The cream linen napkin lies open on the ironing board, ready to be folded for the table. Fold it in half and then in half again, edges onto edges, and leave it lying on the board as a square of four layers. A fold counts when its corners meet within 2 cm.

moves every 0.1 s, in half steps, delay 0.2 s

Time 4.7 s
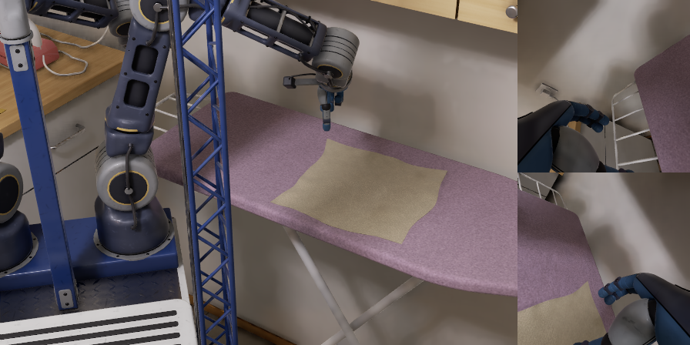C533 R528713626500600501510499599061t513502605i520576606m505576605r492534555e455637600 L439711670500600501487501401061t513498604i520424606m505424605r492466555e373634599

R534514485500512500500 L588518460500512500500
R534516485500512500500 L587518462501512498500
R534516485501510498500 L589516463501512498500
R534514485503510499500 L589516463500514500500
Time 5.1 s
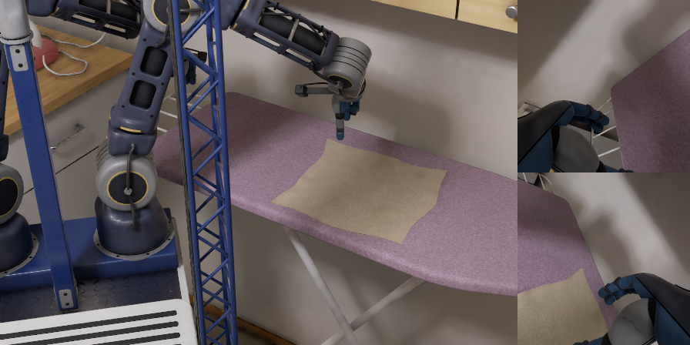C533 R536716623500600501519499598061t513502605i520576606m505576605r492534555e461639601 L458715662500600501478501402061t513498604i520424606m505424605r492466555e382637607

R536514486502512501500 L589518463502514501500
R536514486500512500500 L589518463503512499500
R535514488500512500500 L591518463501512498500
R534514490500512500500 L590518465500512500500
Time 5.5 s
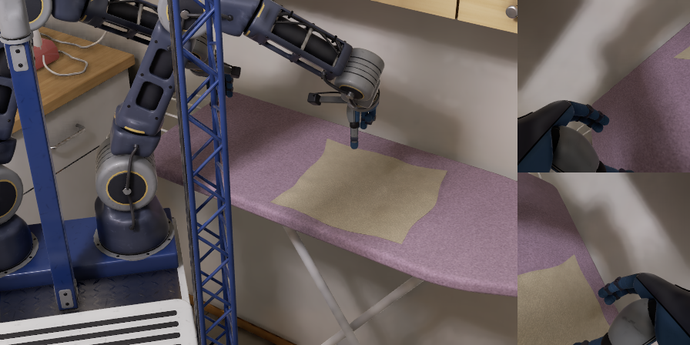C533 R544720621500600501527499596061t513502605i520576606m505576605r492534555e467641601 L477719654500600501469501405061t513498604i520424606m505424605r492466555e395643613

R534516490500510500500 L590518465500514500500e564544524
R536516489501510498500 L591518463500514500500e561552534
R536514490501512498500 L590516465501512498500e563560535
R536514490500512500500 L589516467501512498500e566566529
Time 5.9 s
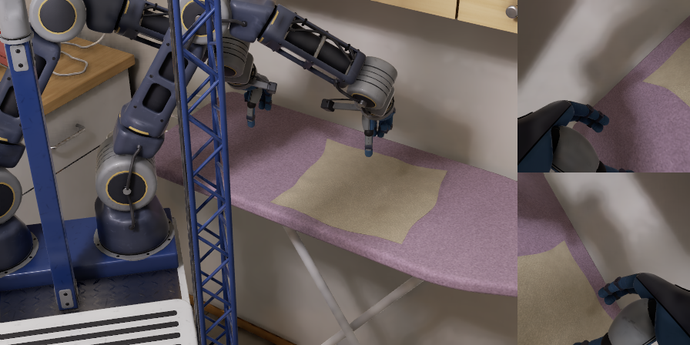C533 R551724618500600501534499594061t513502605i520576606m505576605r492534555e473644601 L497723647500600501460501408061t513498604i520424606m505424605r492466555e409653618

R536514490500510500500 L586516468501512498500e566568520
R533512491500510500500 L580516472500512500500e564566506
R528510493501508498500 L567512476500510500500e555558497
R520508496501506498500 L552508480501506498500e542546496
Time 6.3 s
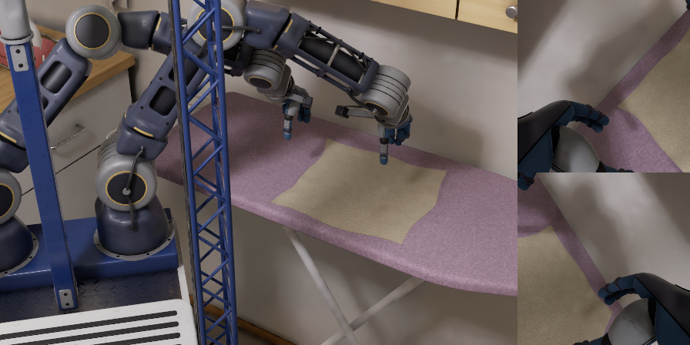C533 R559727617500600502542498591061t513502605i520576606m505576605r492534555e479648601 L516727640500600502452502412061t513498604i520424606m505424605r492466555e423667622

R512502494500504500500 L533504487501504498500e526532497
R504500495 L514502493e512516499
hold
R498498499
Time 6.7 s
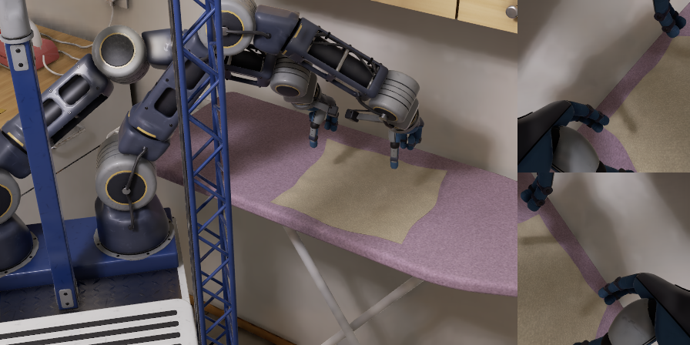C533 R563729616501600502546498589061t513502605i520576606m505576605r492534555e481650602 L526729637501600502448502415061t513498604i520424606m505424605r492466555e430675622

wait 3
R497496496 L496496498
hold
R497496496 L497496496
hold
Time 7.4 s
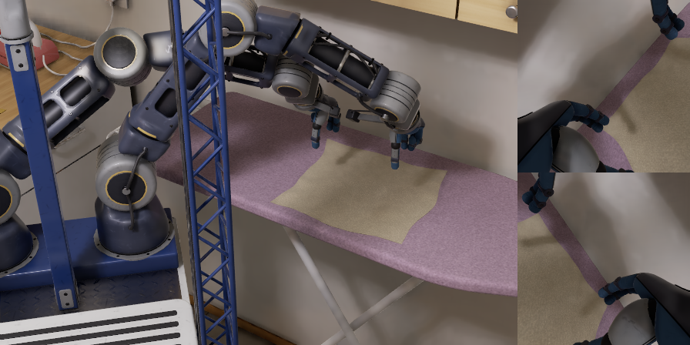C533 R563728616501600502546498589061t513502605i520576606m505576605r492534555e481649601 L526729637501600502448502415061t513498604i520424606m505424605r492466555e429675622

hold
R496526500500502500500 L502526496
R493554501 L504554495
R490568502 L504568495
R493564501501500498500 L504564495
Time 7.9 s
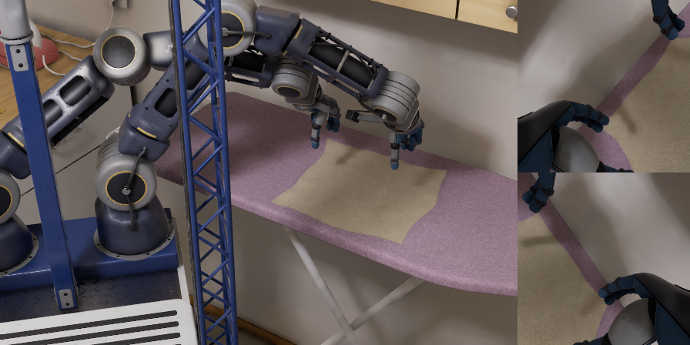C533 R563732616500600502547498589061t513502605i520576606m505576605r492534555e482651601 L527733636501600502448502415061t513498604i520424606m505424605r492466555e431676622

R493558501 L504556495
R495546502 L503544495
R496534500 L500534496
R496522498 L499524497e506516507
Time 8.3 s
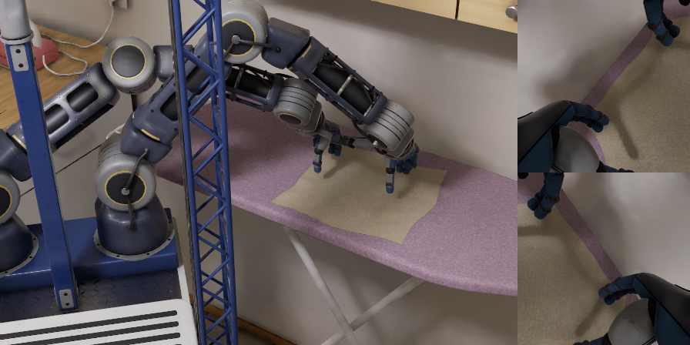C533 R562747617501600502546498589061t513502605i520576606m505576605r492534555e487654601 L528747636501600501448502415061t513498604i520424606m505424605r492466555e433681623

R498516499 L499518497
R498514499 L498516499
hold
hold
